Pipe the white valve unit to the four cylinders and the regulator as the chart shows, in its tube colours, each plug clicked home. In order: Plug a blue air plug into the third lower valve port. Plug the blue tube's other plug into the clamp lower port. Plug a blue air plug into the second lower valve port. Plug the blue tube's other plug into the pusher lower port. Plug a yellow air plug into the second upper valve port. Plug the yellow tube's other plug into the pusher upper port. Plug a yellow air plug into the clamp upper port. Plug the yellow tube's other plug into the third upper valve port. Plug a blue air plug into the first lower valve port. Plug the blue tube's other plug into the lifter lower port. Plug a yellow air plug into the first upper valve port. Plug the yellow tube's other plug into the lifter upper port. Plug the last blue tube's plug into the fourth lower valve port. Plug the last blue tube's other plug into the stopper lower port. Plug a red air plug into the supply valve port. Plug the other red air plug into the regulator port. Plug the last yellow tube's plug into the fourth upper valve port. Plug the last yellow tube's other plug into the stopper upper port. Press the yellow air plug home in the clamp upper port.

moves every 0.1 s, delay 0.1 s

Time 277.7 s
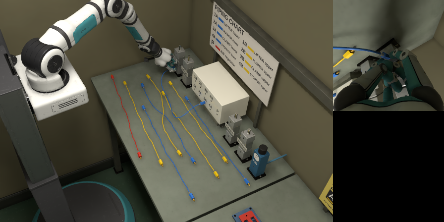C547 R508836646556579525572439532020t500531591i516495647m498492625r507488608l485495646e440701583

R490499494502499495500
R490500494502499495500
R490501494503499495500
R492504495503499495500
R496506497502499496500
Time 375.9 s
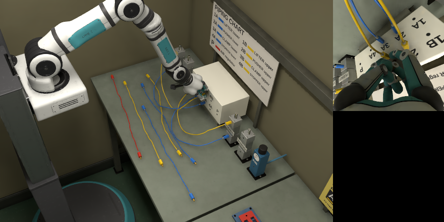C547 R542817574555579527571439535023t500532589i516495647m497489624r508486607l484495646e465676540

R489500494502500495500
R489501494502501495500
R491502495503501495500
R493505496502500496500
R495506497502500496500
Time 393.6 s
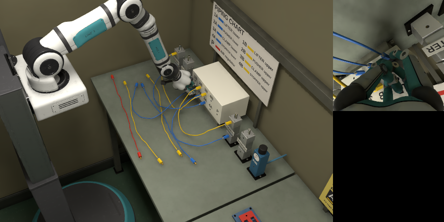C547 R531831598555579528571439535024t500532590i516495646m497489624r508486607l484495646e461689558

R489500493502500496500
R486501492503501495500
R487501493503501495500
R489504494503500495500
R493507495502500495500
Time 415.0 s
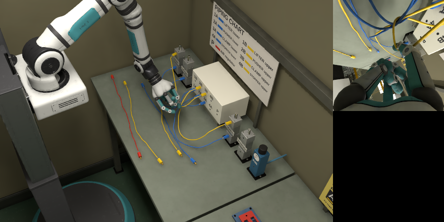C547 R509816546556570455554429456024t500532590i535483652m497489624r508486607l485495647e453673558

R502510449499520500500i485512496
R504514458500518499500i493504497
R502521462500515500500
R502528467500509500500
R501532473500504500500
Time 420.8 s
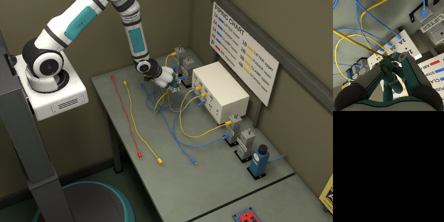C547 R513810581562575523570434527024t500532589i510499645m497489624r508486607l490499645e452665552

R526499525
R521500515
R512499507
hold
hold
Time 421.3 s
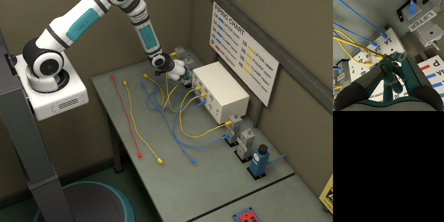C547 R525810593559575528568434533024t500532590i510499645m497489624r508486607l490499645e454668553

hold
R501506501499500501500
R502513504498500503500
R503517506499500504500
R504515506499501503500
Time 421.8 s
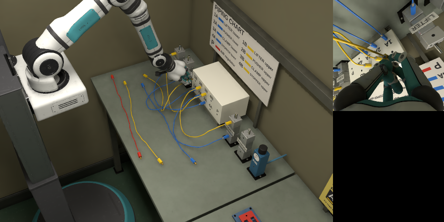C547 R525812593558577527569436534024t500532589i510499645m497489624r508486607l490499645e455671554

R505510504
R505505503
R506501502
R505499501
R505498501
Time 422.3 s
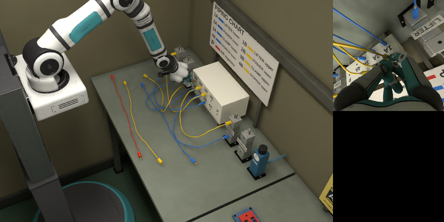C547 R528818596556579526571438534024t500532590i510499645m497489624r508486607l490499645e457676556

R505498501
R505497501
R506497502
hold
hold
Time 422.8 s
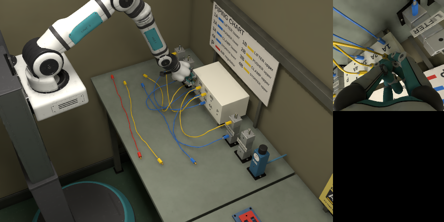C547 R530817597556579526571439534024t500532589i510497645m497489624r508486607l491497645e457677556

hold
Ri494501496l506501496
Ri507498500l493498500
hold
Ri508499500l492498500
Ri505499501l495499501
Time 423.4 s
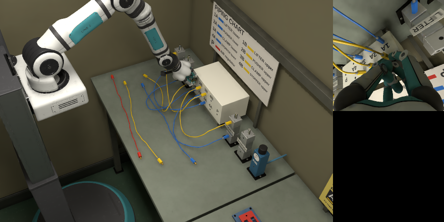C547 R531817598556579526571438534024t500532590i514495645m497489624r508486607l487496645e457677556

Ri501500501l499500501
Ri498500501
Rl502500501
Ri498500501
hold
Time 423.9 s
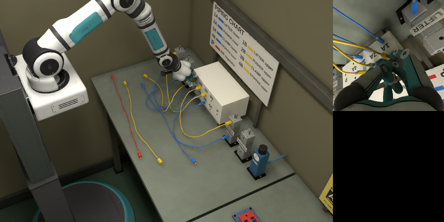C547 R531817598556579526571438534024t500532590i516495646m497489624r508486607l484495646e457677556

hold
R495499496501500498500
R489499493502499496500
R486500492503499495500
R487501493503499495500
R490505494502500495500
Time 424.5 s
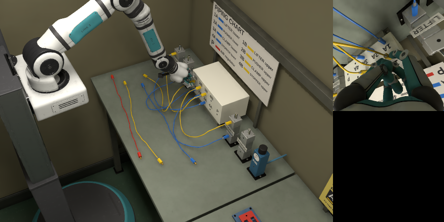C547 R528817596559575528568434533024t500532589i516495647m497489624r508486607l484495646e457676556

R493507496502500495500
R496505497
hold
hold
hold
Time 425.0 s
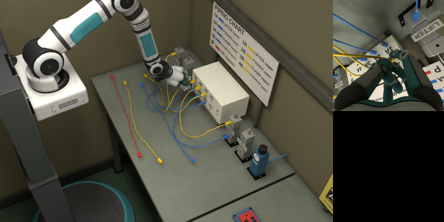C547 R525819595564571530564429531024t500532590i516495647m497489624r508486607l484495646e457678557

Ri493502499l507503499
R500499499
Ri493503499l507503499
Ri496501500l504501500
hold
hold
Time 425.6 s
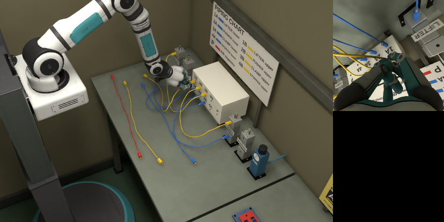C547 R525819595564571530564429531024t500532589i509497647m497489624r508486607l491497646e457678557

hold
hold
hold
R505499501
R510498503
R510498504
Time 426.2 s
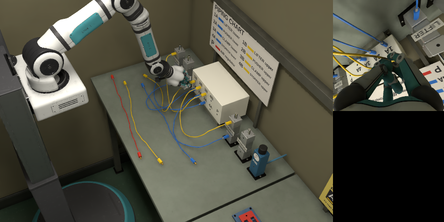C547 R526819595564571530564430531024t500532589i508496647m497489624r508486607l491496647e457679557

R510497504i499504499l502503499
R511497504i498509498l502507499
R512496505i498514497l503512498
R513495506i496514496l504514497
R514494506i494515496l505515497
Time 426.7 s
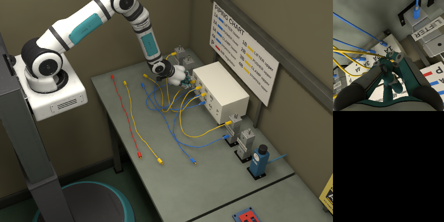C547 R527819595563572530565431532024t500532590i509493647m497489624r508486607l492494647e458679557

R515493506i493515495l506515496
R512494505
R509496504
R505498502
R504498502
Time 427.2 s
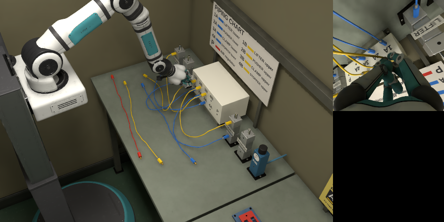C547 R527819596562572530565431532024t500532589i509497648m497489624r508486607l493497648e457678557

Ri498500498l498499499
Ri498498498l493495501
Ri498497498l494495501
Ri497502497l494499500
Ri505499500l493498500
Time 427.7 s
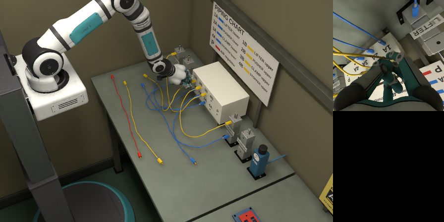C547 R528818596563571530564430531024t500532590i508493646m497489624r508486607l489493648e457678557

Ri508500501l492498500
Ri509501501
Ri511502502l500501500
Ri507503503l504502500
Ri500501501
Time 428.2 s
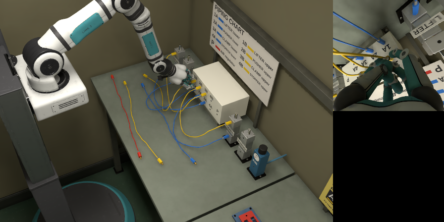C547 R528818597564571530564429531024t500532589i518493647m497489624r508486607l482492647e457679557

Ri496501499l502502499
hold
hold
Rl500501500
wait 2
R491492497
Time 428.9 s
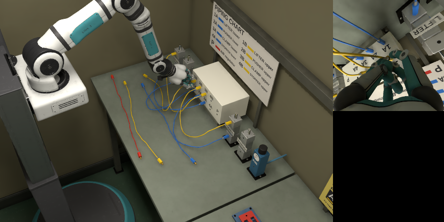C547 R528818597564571530564429531024t500532589i516495647m497489624r508486607l485494647e457679557

R481485496500498500500
R471481499500494500500
R466482502500488500500
R468486505501484500500l499500500
R473491506501481500500
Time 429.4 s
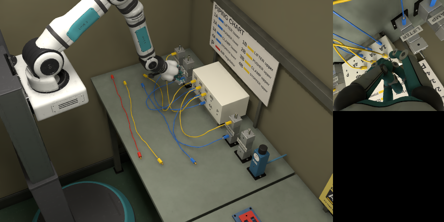C547 R515811597560571538559429539024t500532590i516495647m497489624r508486607l485495647e453670556

R477494507500480500500
R478495507500480500500
R478495507501480500500
R478496508501480500500
R478497508500480501500
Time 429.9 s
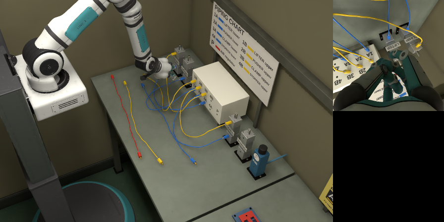C547 R503808602543570557542429556024t500532589i516495647m497489624r508486607l484494647e452666552

R478498509500480501500
R479499509501480500500
R479500510501480500500
R479500510501480500500
R479501511500480500500
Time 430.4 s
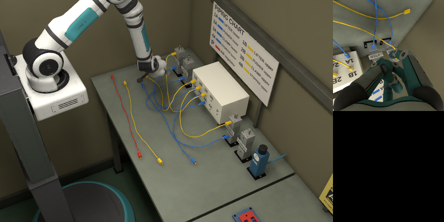C547 R491808608520570568519429568024t500532590i516495647m497489624r508486607l484494647e453666550

R480502512500480501500
R480503512500480501500
R481504512501480500500
R481506513501481500500
R482507514500481501500
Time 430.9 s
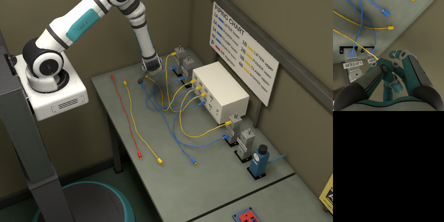C547 R479810615495570571494429570024t500532589i516495647m497489624r508486607l484494647e454669552

R484508514500480500500
R485510514501480500500
R486511515501480500500
R488513515500481500500
R490515515500481500500
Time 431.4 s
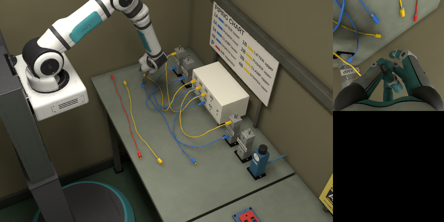C547 R471815623470570565470429563024t500532590i516495647m497489624r508486607l484494647e456677558

R494519516500481501500
R498523516501481501500
R504530518501484500500
R510534518500489500500
R513531514500495500500
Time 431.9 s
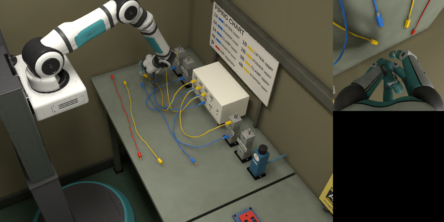C547 R469829633450570552452428550024t500532589i516495647m497489624r508486607l484494647e458696565

R512523508
R508511503
hold
hold
R499499499
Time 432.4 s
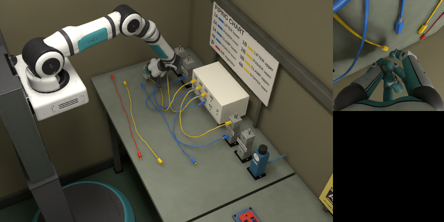C547 R474837636448569550451428549024t500532589i516495647m497489624r508486607l484494647e459711567

hold
R499500501
R495502505
R492507509500500499500
R492513509
R494516507
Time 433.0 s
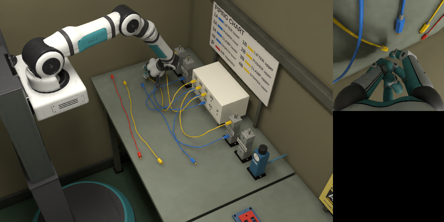C547 R472839639449570550450428549024t500532590i516495647m497489624r508486607l484494647e458713569

R497515503
R499511500
hold
hold
hold
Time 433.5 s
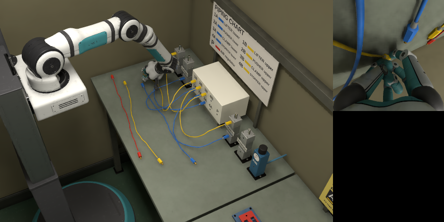C547 R470846641449570550450428549024t500532589i516495647m497489624r508486607l484494647e456720570

hold
Ri489504496l510504497
Ri487505494l512505494
Ri487505493l513504493
Ri485504490l515503490
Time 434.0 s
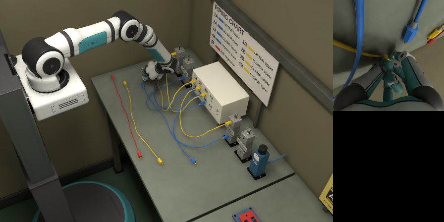C547 R470846641449570550450429549024t500532590i510498645m497489624r508486607l489497646e456719570

Ri484502490l516502490
hold
Rl516501490
Ri484501490
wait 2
R501490498
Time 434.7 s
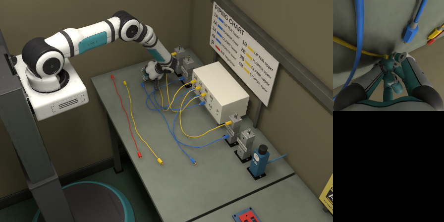C547 R470846641449570550450429549024t500532590i510499645m497489624r508486607l490499645e456719570

R503480496
R506472492500506500500
R508472489500512500500
R508476489500516500500
R507481490500518499500
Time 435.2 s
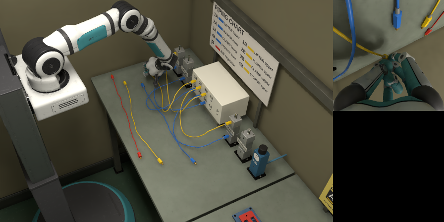C547 R473835638456570556456429555024t500532589i510499645m497489624r508486607l490499645e458707568

R506485491499519499500
R507486491499519500500
R507486490499518500500
R507486490499518500500
R507486491499519500500
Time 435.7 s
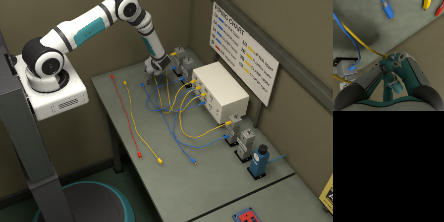C547 R478827634477571566477430567024t500532590i509499645m497489624r508486607l490499645e457692565

R507487491500519499500
R508487490500519499500
R508487490499519500500
R508487491499519500500
R508488491499519500500
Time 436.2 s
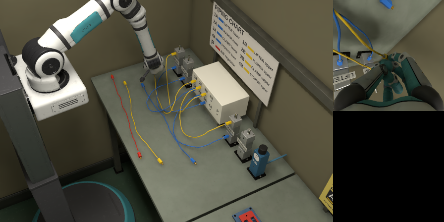C547 R483821630502572569502431572024t500532589i509499645m497489624r508486607l490499645e454681563

R508488491499519500500
R509488491499519500500
R509488491500519500500
R509489491500520500500
R510489492499520500500
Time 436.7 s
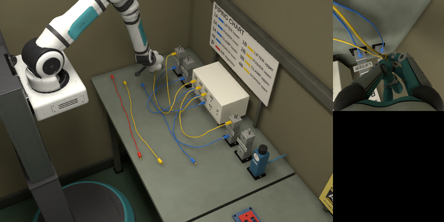C547 R489815625525573564527432568024t500532590i509499645m497489624r508486607l490499645e449673564

R511489492499519500500
R511489492499519500500
R511489492499519500500
R511489493499519500500
R511490492500520501500
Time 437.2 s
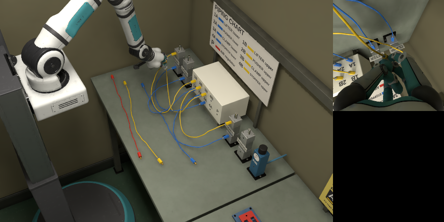C547 R495810621545574550549433556024t500532589i509499645m497489624r508486607l490499645e443668565

R513490493500520501500
R515490493499519500500
R520489494499518500500
R525489495500515500500
R526493497500509500500
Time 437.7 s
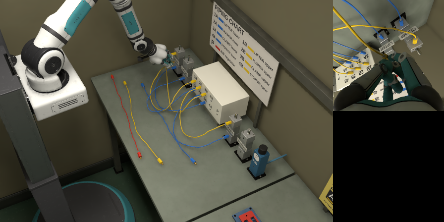C547 R504805618558575532566434537024t500532590i509499645m497489624r508486607l490499645e440665567

R523498500
R514499501500501500500
hold
hold
hold
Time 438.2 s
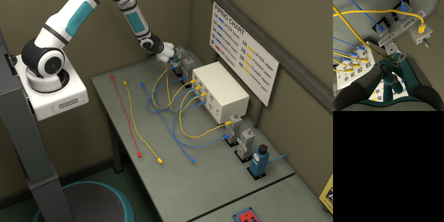C547 R512804619559575529568434533024t500532589i509499645m497489624r508486607l490499645e442667566

hold
R501506501499500502500
R503513504498500504500
R504517506498500504500
R505516506498499504500
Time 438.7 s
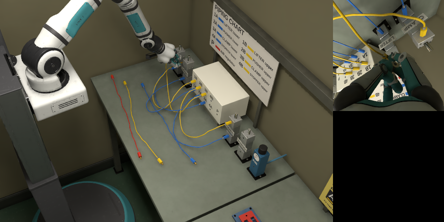C547 R513808620557578527570437534024t500532589i509499645m497489624r508486607l490499645e443669567

R506512505
R507506503
R506502501
R506498501
R505497501
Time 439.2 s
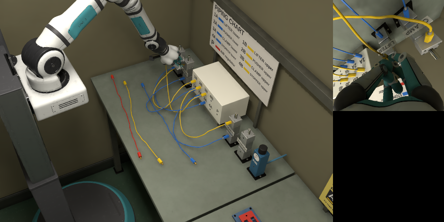C547 R516813623554580526571440536024t500532590i509499645m497489624r508486607l490499645e446675569

R505496501
R505496501
R506496501
hold
hold
